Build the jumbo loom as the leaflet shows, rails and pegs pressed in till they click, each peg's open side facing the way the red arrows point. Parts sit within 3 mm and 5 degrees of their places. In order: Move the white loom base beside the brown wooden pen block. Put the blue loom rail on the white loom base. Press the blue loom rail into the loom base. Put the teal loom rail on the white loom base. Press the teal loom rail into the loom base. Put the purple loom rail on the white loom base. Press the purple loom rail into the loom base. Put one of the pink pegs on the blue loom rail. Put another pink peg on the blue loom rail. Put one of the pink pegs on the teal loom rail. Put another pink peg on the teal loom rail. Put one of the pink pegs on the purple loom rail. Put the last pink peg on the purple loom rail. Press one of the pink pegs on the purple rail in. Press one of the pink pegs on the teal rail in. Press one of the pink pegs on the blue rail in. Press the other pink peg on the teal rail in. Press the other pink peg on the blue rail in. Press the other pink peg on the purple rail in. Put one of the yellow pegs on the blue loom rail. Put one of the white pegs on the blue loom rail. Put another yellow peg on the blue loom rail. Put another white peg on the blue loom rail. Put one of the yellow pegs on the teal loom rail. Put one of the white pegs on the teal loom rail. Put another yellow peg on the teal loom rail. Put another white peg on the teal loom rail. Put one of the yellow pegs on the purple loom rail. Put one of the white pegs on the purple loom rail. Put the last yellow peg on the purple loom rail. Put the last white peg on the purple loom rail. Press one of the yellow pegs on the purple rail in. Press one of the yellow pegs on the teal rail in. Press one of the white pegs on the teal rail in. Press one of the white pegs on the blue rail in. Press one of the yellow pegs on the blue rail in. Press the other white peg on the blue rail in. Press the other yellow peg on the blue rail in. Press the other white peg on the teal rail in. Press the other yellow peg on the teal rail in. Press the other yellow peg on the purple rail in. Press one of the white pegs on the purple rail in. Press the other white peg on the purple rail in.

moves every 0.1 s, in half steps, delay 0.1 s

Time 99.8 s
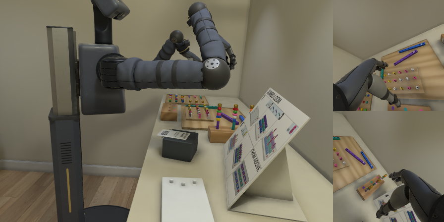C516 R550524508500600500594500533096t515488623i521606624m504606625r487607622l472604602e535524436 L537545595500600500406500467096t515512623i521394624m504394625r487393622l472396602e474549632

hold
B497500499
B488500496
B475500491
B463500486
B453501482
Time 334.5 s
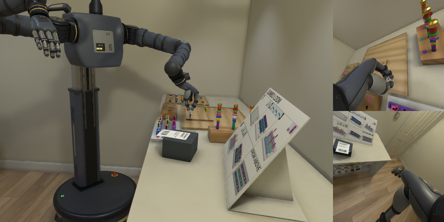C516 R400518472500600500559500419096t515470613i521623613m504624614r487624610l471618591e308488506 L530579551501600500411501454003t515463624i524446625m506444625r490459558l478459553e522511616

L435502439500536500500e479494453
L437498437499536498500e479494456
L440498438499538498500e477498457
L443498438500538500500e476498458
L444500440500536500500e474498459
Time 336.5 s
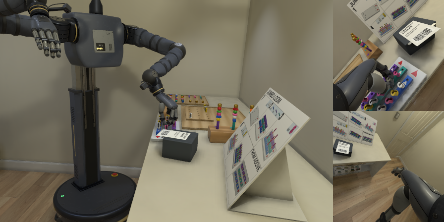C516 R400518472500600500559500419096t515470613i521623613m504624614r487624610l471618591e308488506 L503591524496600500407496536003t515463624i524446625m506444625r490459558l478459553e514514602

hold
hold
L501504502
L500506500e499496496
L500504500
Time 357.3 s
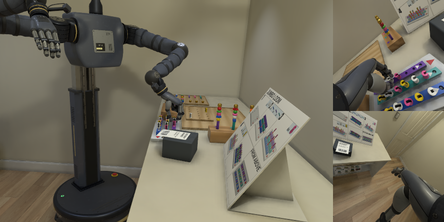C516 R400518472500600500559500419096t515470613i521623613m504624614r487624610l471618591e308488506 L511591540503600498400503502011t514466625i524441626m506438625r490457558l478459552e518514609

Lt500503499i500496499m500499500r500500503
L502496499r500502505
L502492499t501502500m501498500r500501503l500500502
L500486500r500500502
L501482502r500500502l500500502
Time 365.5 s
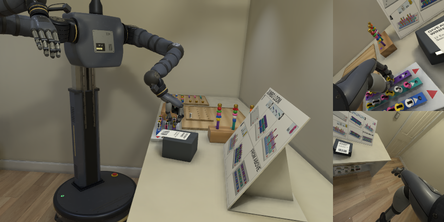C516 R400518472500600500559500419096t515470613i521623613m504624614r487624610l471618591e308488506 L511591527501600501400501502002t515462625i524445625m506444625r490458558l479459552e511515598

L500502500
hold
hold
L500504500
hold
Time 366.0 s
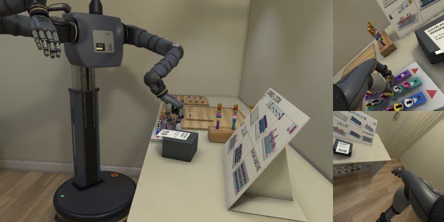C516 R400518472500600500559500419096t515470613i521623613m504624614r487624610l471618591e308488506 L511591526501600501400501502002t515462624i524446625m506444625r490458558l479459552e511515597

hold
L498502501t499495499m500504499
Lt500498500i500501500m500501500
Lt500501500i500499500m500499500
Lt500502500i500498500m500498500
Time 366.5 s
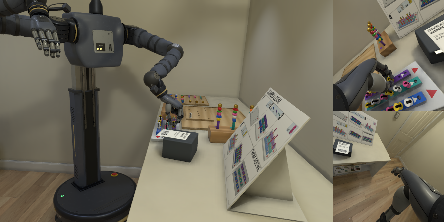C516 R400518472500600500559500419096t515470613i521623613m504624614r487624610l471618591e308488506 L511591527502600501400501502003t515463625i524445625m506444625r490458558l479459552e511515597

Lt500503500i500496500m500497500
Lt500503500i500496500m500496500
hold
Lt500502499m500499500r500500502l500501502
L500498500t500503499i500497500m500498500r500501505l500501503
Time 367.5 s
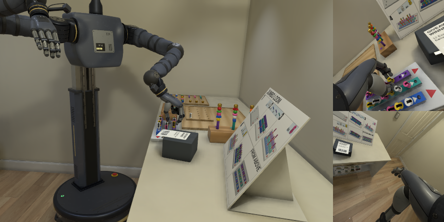C516 R400518471500600500559500419096t515470613i521623613m504624614r487624610l471618591e308488506 L511590526501600501400501502018t515470624i524437625m506437625r490460565l478460557e511515597

L513470523500508500500t500502500i500497500m500497500r500500501
L524476552500510500500l500500502e540472552
L534490577500512500500e550476578
L540498595498514501500e551480597
L543504603500516503500l501501501e548482612
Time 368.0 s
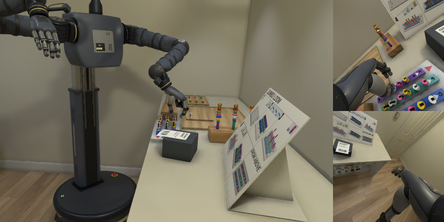C516 R400519471500600500559500419096t515470613i521623613m504624614r487624610l471618591e308488506 L516584539502600501401502510022t515472624i524434625m506434625r490460566l478460559e519509608

L546500606501516502500e539482616
L546498603501516502500e530476618
L543496598498516501500e520474618
L541496597498516501500
L542498594500516500500
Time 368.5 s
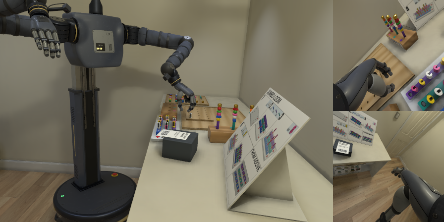C516 R400518471500600500559500419096t515470613i521623613m504624614r487624610l471618591e308488506 L527584567501600500403501525023t515472624i524434625m506434625r490460566l479461560e528504640

L541504587501514502500
L531524564501514502500
L519542541500512500500
L509548521500510500500e496512511
L503540508e500508500
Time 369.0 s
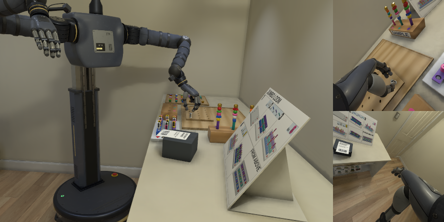C516 R400518472500600500559500419096t515470613i521623613m504624614r487624610l471618591e308488506 L535590584500600500407500537023t515472624i524434625m506434625r490460566l479461560e526503663

L501524502500502500500
hold
hold
hold
L500508500
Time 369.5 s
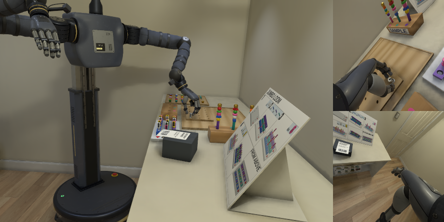C516 R400518472500600500559500419096t515470613i521623613m504624614r487624610l471618591e308488506 L535594585500600500408500539023t515472624i524434625m506434625r490460566l479461560e526504663

L503514500t500496500i500503500m500504500
L501512502m500505500
Lt500496500i500504500m500505500
Lt500496500i500504500m500505500
L500498500m500505500
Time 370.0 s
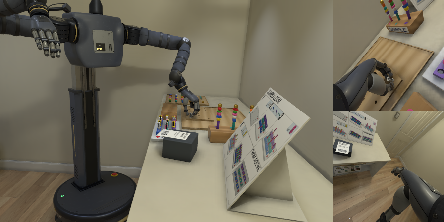C516 R400518472500600500559500419096t515470613i521623613m504624614r487624610l471618591e308488506 L536596585500600500408500539014t515468624i524438625m506439625r490460566l479461560e526505662

Lt500496500i500504500m500505500
Lt500496500i500504500m500505500
Lt500496500i500504500m500501499
L500498500t500501500i500504500m500500499
L500492500i500504500
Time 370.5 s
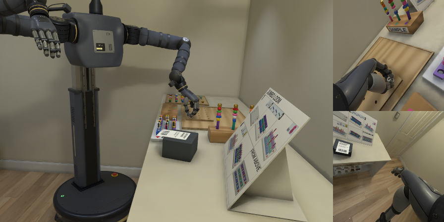C516 R400518472500600500559500419096t515470613i521623613m504624614r487624610l471618591e308488506 L536596585500600500408500539005t515464625i524444625m507443626r490460566l479461560e526505662

L503484500i499505500
L503470500500498500500t500496499i499500500m500501500
L500454497500496500500t501491498i499501499m500503499r500500498l500499498
L497440492500492500500t501493498i500499499m500502499r500500497l500500497e502472503
L492436483500490500500t500495499i500501499m499503499
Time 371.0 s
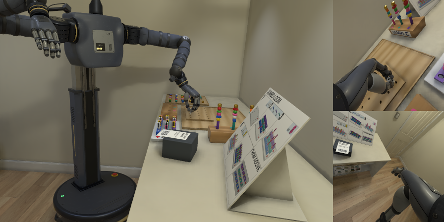C516 R400518472500600500559500419096t515470613i521623613m504624614r487624610l471618591e308488506 L536588584500600500407500537004t515463624i524446625m507443625r490460565l479461559e525503664

L484452459500490500500i499503499r500500497l500500498
L473476435500490500500t500495498m500504498r500500497l501499498
L464492414500488500500t500495498l501499498
L459498403500488500500r500499498l500499498e505510381
L456502400502488499500e496510377
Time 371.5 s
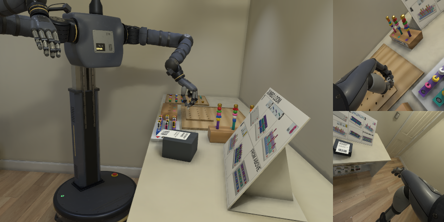C516 R400518472500600500559500419096t515470613i521623613m504624614r487624610l471618591e308489506 L530580569500600499404500527003t515463624i523446625m507444625r490460561l479460555e528501651

L459504400500486497500t500494499r500499498l500499498e486516380
L458504399499486498500e476522383
L458500396499488498500e468520389
L459502400500488500500e460514392
L463502405500488500500
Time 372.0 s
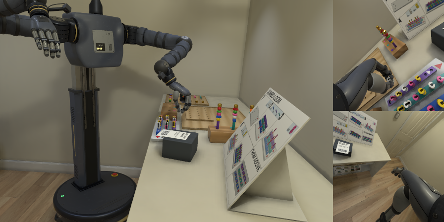C516 R400518472500600500559500419096t515470613i521623613m504624614r487624610l471618591e308488506 L519580541501600500401501516003t515463624i523446625m507444625r490459558l479459553e524505619

L465500411499488498500
L466504423499490498500
L475520444499490498500
L485534461499490498500t500493497m499504498r499499499
L493540480499492498500t500492497l500500499
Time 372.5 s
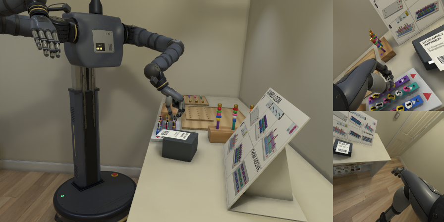C516 R400518471500600500559500419096t515470613i521623613m504624614r487624610l471618591e308488506 L511583521502600500400502505003t515463624i523446625m507444625r490458558l479459553e511510596

L498534494t499495499i500501500m500503499e485516487
L501520502500498500500
hold
L500500500t500495498r500500501l500500501
hold
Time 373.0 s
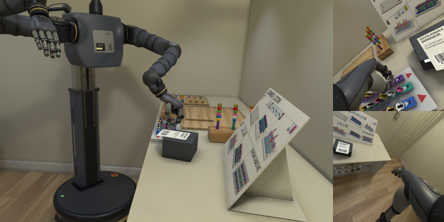C516 R400518472500600500559500419096t515470613i521623613m504624614r487624610l471618591e308488506 L510589520502600500400502502003t515463625i524446625m507443625r490458558l478459552e507514592

hold
L501504502499492498500
L502506503499484496500
L501508502500488497500
L500508500502496499500
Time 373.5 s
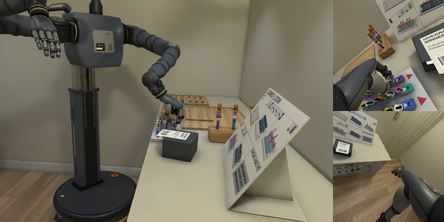C516 R400518472500600500559500419096t515470613i521623613m504624614r487624610l471618591e308488506 L511590520504600500400504495003t515463624i524446625m507443625r490458559l478459553e506515591

L500506500
hold
hold
L500504500
L501506502
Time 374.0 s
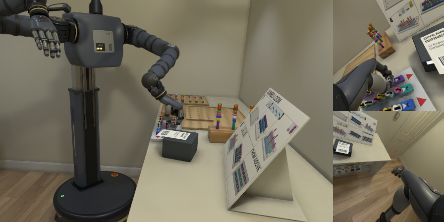C516 R400518472500600500559500419096t515470613i521623613m504624614r487624610l471618591e308488506 L511591520504600501400504494003t515463624i524446625m507443625r490458558l478459553e505516590

L501504502i500502499m499505498
L501500502t500496499m499504498
Lt500499500i500501500m500501500
Lt500501500i500499500m501499500
Lt500502500i500497500m501497500
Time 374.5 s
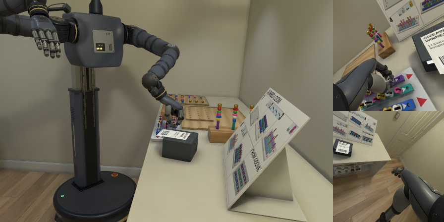C516 R400518472500600500559500419096t515470613i521623613m504624614r487624610l471618591e308488506 L511591520504600501400504494004t515464624i524446625m506443625r490458559l478459553e505516591

Lt500503500i500496500m500496500
Li500496500
Lt500501500i500496500r500501501l500501501
L500500500r500500503l501501504
Lt500503500i500496500m500498500r500499504
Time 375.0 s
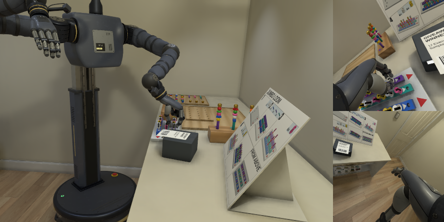C516 R400518471500600500559500419096t515470613i521623613m504624614r487624610l471618591e308488506 L511591520504600501400504494011t515466624i524440625m506439625r490458559l478460554e505516591

L500498500r500500503l501501504
L500494500t500503500i500497500m500498500r500500502
L500486500r500500502l500500502
L499478498m500499500r500500502l500500501
L500466500r500501501l500500501
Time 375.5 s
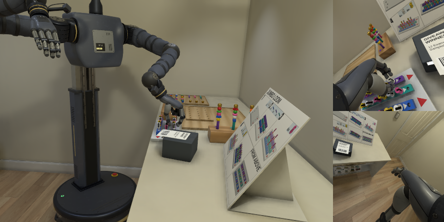C516 R400518471500600500559500419096t515470613i521623613m504624614r487624610l471618591e308488506 L511590520504600501400504494018t515470624i524437625m506437625r490458564l479461558e505515591

L500458500r500501501
L503470500
Lr500501501
L500500500
hold
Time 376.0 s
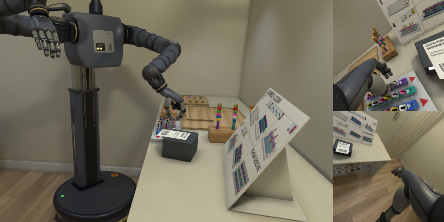C516 R400518472500600500559500419096t515470613i521623613m504624614r487624610l471618591e308488506 L511583520504600501400504494018t515470624i524436625m506436625r490459566l478461559e507512591

hold
Lt515495500i501489502m500495502r500500501
Lt538478492i503459498m500472505r500500517l500501506
Lt548460477i502441487m500442498r497474548l497492530
Lt534447462i501441474m498431484r493422546l487458544
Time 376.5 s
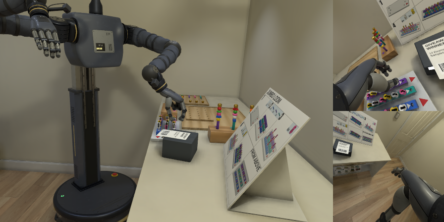C516 R400518472500600500559500419096t515470613i521623613m504624614r487624610l471618591e308488506 L511583519504600501400504494029t543457621i526408626m507418630r490461578l479462564e507512591

Lt503446457i499465479m498444474r493403514l480425523
Lt491465471i500484487r496426483l482431497
Lt491487490i500493493m499493494r500478488l494469489
Lt499502503i497507507m499509507r500497497l500492494
Lt497514510i491537524m499549520r501524513l502504502
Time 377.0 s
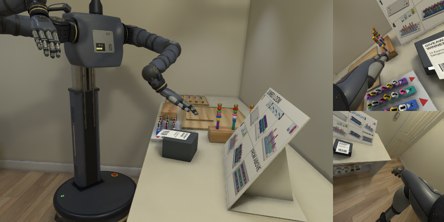C516 R400518472500600500559500419096t515470613i521623613m504624614r487624610l471618591e308488506 L511583519504600501400504494027t560399575i526360600m505352608r483363605l459387594e507512591

Lt488528513i491570527m500589499r504566510l506534511
Lt476539507i496577513m502585465r506590476l515569493
Lt468541495i499550501m503550450r506567452l516565466
Lt476530492m502515467r503527455l505536460
Lt486517496i499505499r501504479l505508474
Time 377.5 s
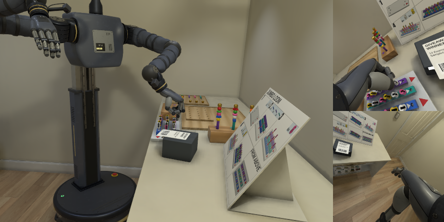C516 R400518472500600500559500419096t515470613i521623613m504624614r487624610l471618591e308488506 L511583519504600501400504494000t531445585i517445627m506455581r490459579l473460576e507512591

Lt495506498m500501497r500500492l503500494
L501502502t498502499i501505498m500500499l501500496
L501510504499500506500e505500506
L502520506497500510500e507504510
hold
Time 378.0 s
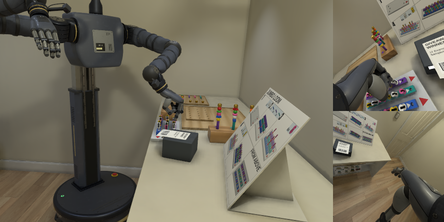C516 R400518471500600500559500419096t515470613i521623613m504624614r487624610l471618591e308488506 L511584520502600500400502494000t522455581i518452624m506456575r490460566l478462560e507512592

L500506503
hold
hold
L500504500
L500510500
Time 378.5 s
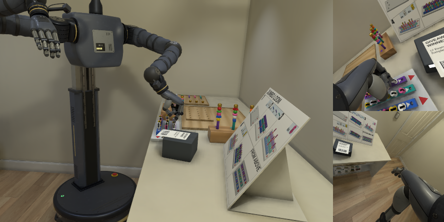C516 R400518471500600500559500419096t515470613i521623613m504624614r487624610l471618591e308488506 L511586520500600500400500494000t521455581i518452624m506456575r490460566l478462560e508513593

L498516501
L498518501
L500522503i499494502
L501524502i498494503
L501526504
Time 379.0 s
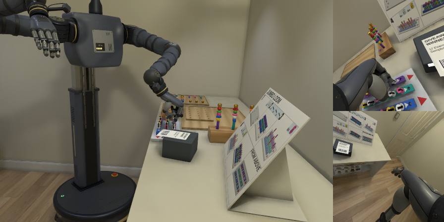C516 R400518472500600500559500419096t515470613i521623613m504624614r487624610l471618591e308488506 L511588520500600499400500494000t521455581i518457622m506456575r490460566l478462560e507514592

L502522506i498493503
L502504509
L501484514i498491503
L500482530i498491503
L498488544i500498501e527484529
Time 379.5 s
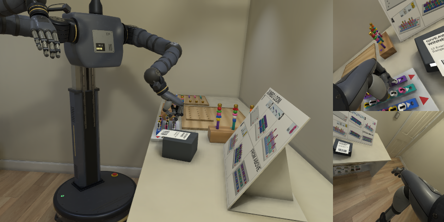C516 R400519471500600500559500419096t515470613i521623613m504624614r487624610l471618591e308488506 L511587522500600499400500494000t521456581i517451624m506456575r490460566l478462560e508514594

L498494534i501503499
Li500503499
hold
Li500501500
L500502500i500501500
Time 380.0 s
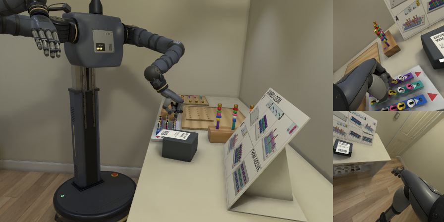C516 R400518471500600500559500419096t515470613i521623613m504624614r487624610l471618591e308488506 L511586527500600499400500494000t521456581i517452624m506456575r490460566l478462560e512512598

L498506501i500500501
L498512501
L500510500
L500506500
L502504503
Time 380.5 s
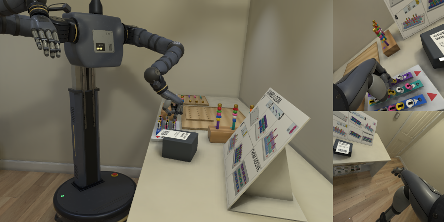C516 R400518472500600500559500419096t515470613i521623613m504624614r487624610l471618591e308488506 L511587527500600500400500494000t521456581i517453624m506456575r490460566l478462560e511513597

L505506506
L504512505
L502518503i499497501
L501524502
L500528503i499496501
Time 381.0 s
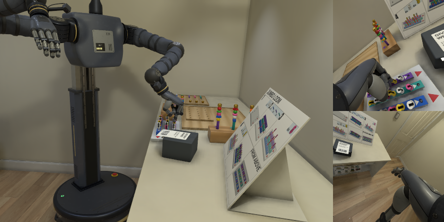C516 R400518472500600500559500419096t515470613i521623613m504624614r487624610l471618591e308488506 L512589527500600499400500494000t521456581i517454624m506456575r490460566l478462560e512513598

L498526504
L498522504
L498502504i499495502
L492482506
L471478517i499494502
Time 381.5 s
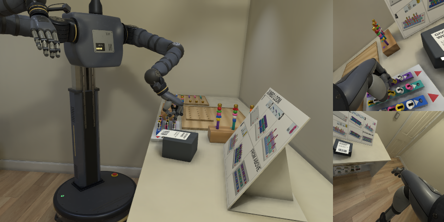C516 R400518472500600500559500419096t515470613i521623613m504624614r487624610l471618591e308488506 L511588528500600499400500494000t521456581i517453624m506456575r490460566l478462560e511514598

L446482528i500499500e503492500
L456492521i500502500
L483496508
L499502498
L502502499
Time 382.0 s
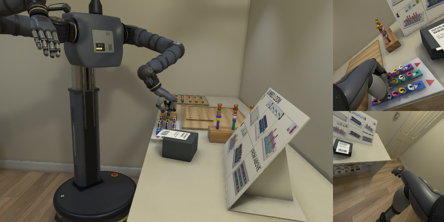C516 R400518472500600500559500419096t515470613i521623613m504624614r487624610l471618591e308488506 L503585532500600499400500494000t521456581i517452624m506456575r490460566l478462560e512513599

hold
hold
hold
hold
R500500500 L500500500
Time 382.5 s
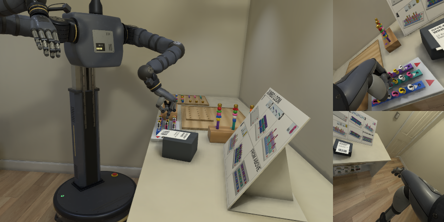C516 R400518472500600500559500419096t515470613i521623613m504624614r487624610l471618591e308488506 L503585532500600500400500494000t521456581i517453624m506456575r490460566l478462560e512513599

hold
hold
L502504503
L504510502
L504510502
L503506500
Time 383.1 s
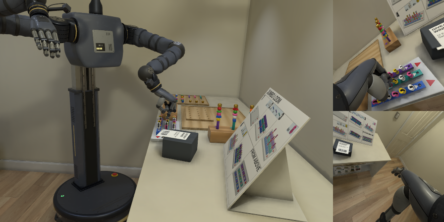C516 R400518472500600500559500419096t515470613i521623613m504624614r487624610l471618591e308488506 L503586532500600500400500494000t521456581i517453624m506456575r490460566l478462560e512513599

L498504501
L494504499
L494508499
L498514501
L498522501i500498501
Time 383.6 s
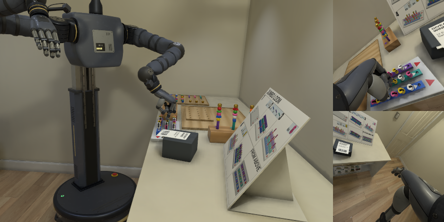C516 R400518472500600500559500419096t515470613i521623613m504624614r487624610l471618591e308488506 L503587532500600499400500494000t521456581i517453624m506456575r490460566l478462560e512514599

L498528501
L498526501
L498518504i499495502
L496498505
L497478500i498494502
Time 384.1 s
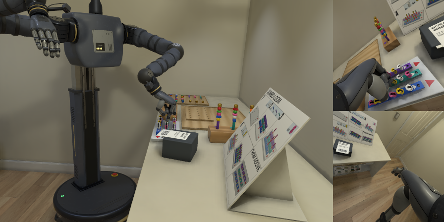C516 R400518472500600500559500419096t515470613i521623613m504624614r487624610l471618591e308488506 L503589531501600498400501494000t521456581i518456623m506456575r490460566l478462560e511515599

L499474473i499496501e489480476
R501498502 L495484451i500499500
L494494462i500501500
L496500485
Li500499500
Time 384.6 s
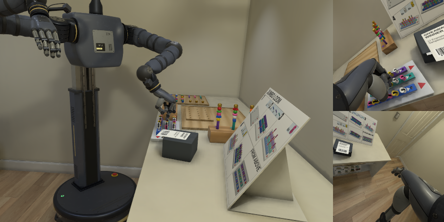C516 R400518472500600500559500419096t515470613i521623613m504624614r487624610l471618591e308488506 L503585525500600500400500494000t521456581i517453624m506456575r490460566l478462560e508513593

hold
hold
Li500502500
L499500498
Li500501500
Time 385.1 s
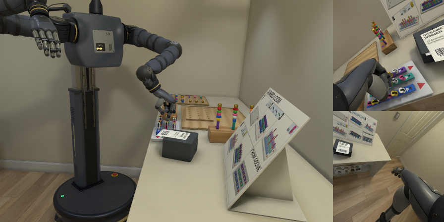C516 R400518472500600500559500419096t515470613i521623613m504624614r487624610l471618591e308488506 L503585524500600500400500494000t521456581i517452624m506456575r490460566l478462560e508513593

Li500499500
hold
L500500500
hold
L499504498
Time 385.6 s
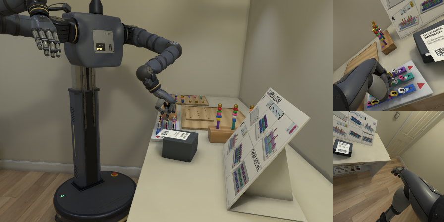C516 R400518472500600500559500419096t515470613i521623613m504624614r487624610l471618591e308488506 L502585524500600500400500494000t521456581i518454624m506456575r490460566l478462560e508513593

R500500500 L500510497
L502514499
L501516502
L501520504
L499526506i500498501
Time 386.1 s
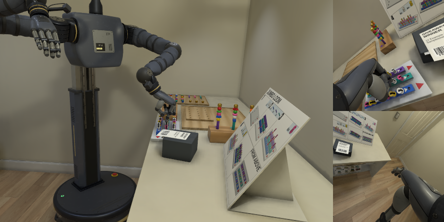C516 R400518472500600500559500419096t515470613i521623613m504624614r487624610l471618591e308488506 L503588524500600499400500494000t521456581i518455623m506456575r490460566l478462560e507514593

L501526504i499494502
L501522504
L499510506i499496501
L499488506
L484478495i499496501
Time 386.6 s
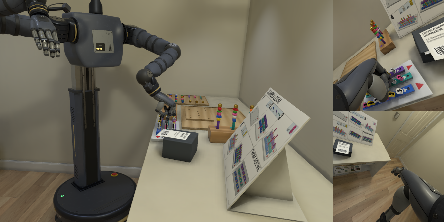C516 R400518472500600500559500419096t515470613i521623613m504624614r487624610l471618591e308488506 L503589524500600499400500494000t521456581i518455623m506456575r490460566l478462560e507515593

L451480475e473494468
L441492472i500498501e464498460
L465498484
R499500498
L503500500
